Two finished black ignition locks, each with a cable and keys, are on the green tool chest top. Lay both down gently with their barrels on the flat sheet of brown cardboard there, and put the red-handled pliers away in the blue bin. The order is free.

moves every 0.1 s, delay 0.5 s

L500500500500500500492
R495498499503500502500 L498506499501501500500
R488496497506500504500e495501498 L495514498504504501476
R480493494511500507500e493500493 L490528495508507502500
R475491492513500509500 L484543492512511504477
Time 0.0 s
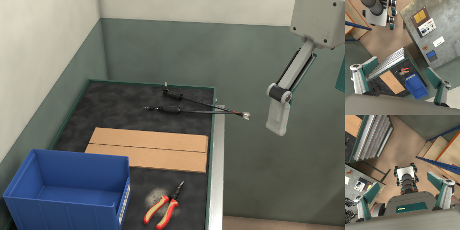C537 R636577431500600500578500563144e716539435 L550582360500600500422500437144e587546290

R472490492515500510500 L480553490515513505500
R472489492516500511500 L479557489516514505475
R472489491516500511500 L480554491517515505500e471578453
R473489491516500511500 L482549493517516505500e473584461
R478491493512500509500e493501490 L487536497513513504500
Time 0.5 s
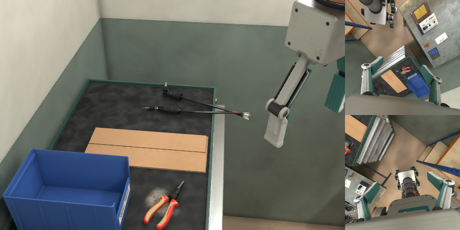C537 R632575431495600508578499562144e714539434 L548588359498600506419502442115e584549286

Re493505504 L493520499
R496498500e492508515 L498507502502502501500
Re492509518 L501501502
R500500500501500501500e492509516 L500502501500501500481
R492497496504500503500e491507507 L494511499504504501500
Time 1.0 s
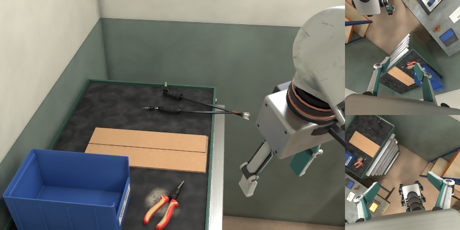C537 R621571427481594529579497562144e711538425 L539610355495596528409507460081e571580264

R484495494508500505500e490504496 L489522500509508503500
R482493494510500506500e491501489 L487528504511510504500
R484494494509500505500 L487528508511511504480e474597523
R488495496507500505500 L488526510510510503500e480587529
R491496500506500504500 L489526510508509503490e491567521
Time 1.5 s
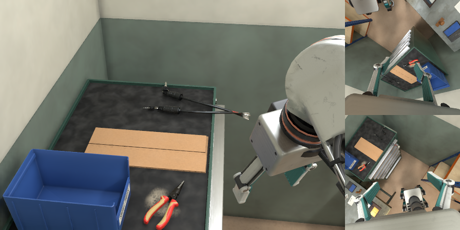C537 R618570426476591535579497562144e708541429 L538615355495593535406507467081e568590261

R495497499 L488527510503510504500e497533511
L487527512496511505500e497502505
R499499499 L487524513492510505500e494483507
L489520513490508504500e492485511
L491517511490507503500e489494520
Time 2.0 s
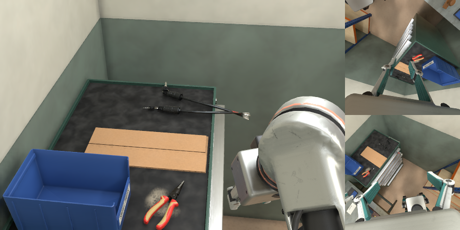C537 R611568424470584545579496561144e704541426 L533625357496587550402507481043e560623266

L491518512488508504500e485502532
L489521517485509505500
L487523524483511506500
L484523528481512506500e483490548
L483522531481512506500e485482549
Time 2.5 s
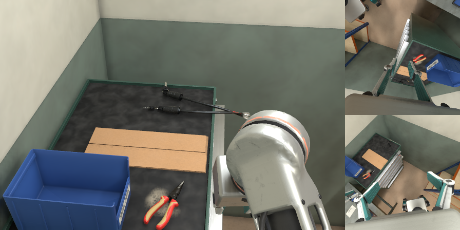C537 R610567424468582547579496561144e704542424 L527637363499589545400500497038e557627271

L482521532481512507500e487476551
L482521534481512507500e490473552
L482523536481512507500e493475556
Re500501501 L481523538481512507500e497473559
Re500500500 L481522540481512507500e502471564
